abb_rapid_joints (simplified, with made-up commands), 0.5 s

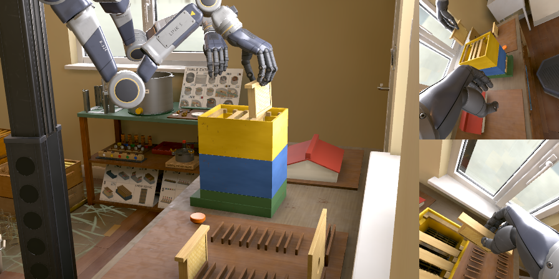R joints -9 34 -9 96 -14 -93 30, 566 -118 391, 8 5 -100, 96 -28 7, 15, tips 15 32 124, 21 62 125, 5 61 125, -13 60 122, -28 59 109. L joints 77 47 -63 93 82 -101 -70, 401 314 349, 0 -1 -100, -23 97 -1, 33, tips 15 -23 125, 21 -71 125, 4 -71 125, -12 -71 121, -27 -73 109. Torso joints 844. Base. Camera 557 -1384 605, -9 95 -28, 100 9 -2
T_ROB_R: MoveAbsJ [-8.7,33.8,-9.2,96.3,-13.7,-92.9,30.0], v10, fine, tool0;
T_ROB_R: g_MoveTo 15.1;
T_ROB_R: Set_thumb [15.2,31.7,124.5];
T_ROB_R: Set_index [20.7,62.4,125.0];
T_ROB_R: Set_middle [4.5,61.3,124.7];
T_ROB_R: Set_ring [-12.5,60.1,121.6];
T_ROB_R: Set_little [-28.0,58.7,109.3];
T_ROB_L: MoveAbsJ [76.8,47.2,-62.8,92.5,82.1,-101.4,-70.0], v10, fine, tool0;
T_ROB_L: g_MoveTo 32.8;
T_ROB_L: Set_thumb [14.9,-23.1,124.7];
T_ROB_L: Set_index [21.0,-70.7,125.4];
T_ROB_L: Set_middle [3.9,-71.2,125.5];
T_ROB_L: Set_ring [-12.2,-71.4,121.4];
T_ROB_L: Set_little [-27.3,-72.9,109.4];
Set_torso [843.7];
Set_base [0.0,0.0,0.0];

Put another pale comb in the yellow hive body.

T_ROB_R: MoveAbsJ [-17.0,39.7,-11.8,84.3,-17.3,-90.1,40.4], v200, fine, tool0;
T_ROB_R: g_MoveTo 0.0;
T_ROB_R: Set_thumb [13.7,46.0,120.3];
T_ROB_R: Set_index [20.2,55.3,123.4];
T_ROB_R: Set_middle [4.7,56.3,122.5];
T_ROB_R: Set_ring [-12.7,58.2,121.2];
T_ROB_L: MoveAbsJ [76.8,47.2,-62.8,92.6,82.1,-101.4,-69.9], v10, fine, tool0;
T_ROB_L: g_MoveTo 32.6;
T_ROB_L: Set_thumb [15.0,-23.1,124.8];
T_ROB_L: Set_index [20.9,-70.8,124.7];
T_ROB_L: Set_middle [3.9,-71.3,125.5];
T_ROB_L: Set_ring [-12.2,-71.5,121.4];
T_ROB_L: Set_little [-27.4,-73.0,109.4];
Set_base [-0.1,0.1,0.0];
